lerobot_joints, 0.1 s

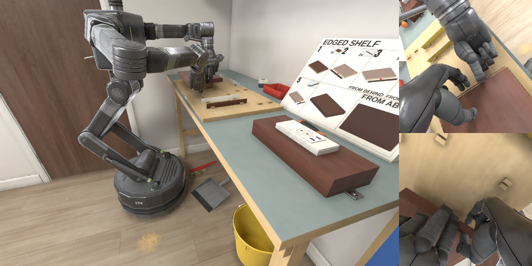R joints 70 51 -79 109 -77 61 -57, 395 -60 919, -23 94 -25, 12 -23 -97, 8, tips 17 31 107, 18 63 108, 6 45 63, -10 43 56, -22 41 51. L joints 91 15 -89 91 86 -74 7, 436 -35 940, -12 32 -94, -34 88 34, 43, tips 15 -18 125, 24 -76 125, 7 -75 126, -10 -40 66, -21 -39 60. Torso joints 288. Base. Camera 477 -1009 1147, -8 87 -49, 100 7 -3
{"right_j1.pos": 70.0, "right_j2.pos": 50.7, "right_j3.pos": -79.2, "right_j4.pos": 108.8, "right_j5.pos": -76.7, "right_j6.pos": 61.3, "right_j7.pos": -56.8, "right_grip.pos": 9, "right_thumb_x.pos": 17.1, "right_thumb_y.pos": 30.5, "right_thumb_z.pos": 106.7, "right_index_x.pos": 18.1, "right_index_y.pos": 62.5, "right_index_z.pos": 108.1, "right_middle_x.pos": 6.1, "right_middle_y.pos": 45.3, "right_middle_z.pos": 62.5, "right_ring_x.pos": -9.7, "right_ring_y.pos": 42.8, "right_ring_z.pos": 56.2, "right_little_x.pos": -22.2, "right_little_y.pos": 41.4, "right_little_z.pos": 50.9, "left_j1.pos": 90.6, "left_j2.pos": 15.2, "left_j3.pos": -88.7, "left_j4.pos": 91.3, "left_j5.pos": 85.9, "left_j6.pos": -73.8, "left_j7.pos": 7.4, "left_grip.pos": 44, "left_thumb_x.pos": 15.2, "left_thumb_y.pos": -18.0, "left_thumb_z.pos": 124.5, "left_index_x.pos": 23.7, "left_index_y.pos": -75.9, "left_index_z.pos": 125.5, "left_middle_x.pos": 6.7, "left_middle_y.pos": -75.5, "left_middle_z.pos": 125.6, "left_ring_x.pos": -9.8, "left_ring_y.pos": -40.0, "left_ring_z.pos": 65.9, "left_little_x.pos": -21.5, "left_little_y.pos": -38.7, "left_little_z.pos": 59.7, "t1.pos": 287.6, "forward.pos": 0.0, "left.pos": 0.0, "turn_left.pos": 0.0}

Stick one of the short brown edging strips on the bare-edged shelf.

{"right_j1.pos": 70.0, "right_j2.pos": 50.6, "right_j3.pos": -79.2, "right_j4.pos": 109.0, "right_j5.pos": -76.9, "right_j6.pos": 61.2, "right_j7.pos": -56.5, "right_grip.pos": 0, "right_thumb_x.pos": 16.7, "right_thumb_y.pos": 37.4, "right_thumb_z.pos": 103.1, "right_index_x.pos": 19.7, "right_index_y.pos": 53.4, "right_index_z.pos": 103.1, "right_middle_x.pos": 6.1, "right_middle_y.pos": 45.3, "right_middle_z.pos": 62.4, "right_ring_x.pos": -10.2, "right_ring_y.pos": 42.8, "right_ring_z.pos": 56.7, "right_little_x.pos": -22.0, "right_little_y.pos": 41.5, "right_little_z.pos": 50.8, "left_j1.pos": 90.5, "left_j2.pos": 15.6, "left_j3.pos": -88.7, "left_j4.pos": 91.8, "left_j5.pos": 85.8, "left_j6.pos": -73.8, "left_j7.pos": 7.5, "left_grip.pos": 45, "left_thumb_x.pos": 15.4, "left_thumb_y.pos": -17.8, "left_thumb_z.pos": 124.5, "left_index_x.pos": 23.6, "left_index_y.pos": -75.3, "left_index_z.pos": 125.4, "left_middle_x.pos": 6.7, "left_middle_y.pos": -75.5, "left_middle_z.pos": 125.6, "left_ring_x.pos": -9.9, "left_ring_y.pos": -39.9, "left_ring_z.pos": 65.5, "left_little_x.pos": -21.3, "left_little_y.pos": -38.7, "left_little_z.pos": 59.7, "t1.pos": 287.6, "forward.pos": 0.1, "left.pos": 0.1, "turn_left.pos": 0.0}
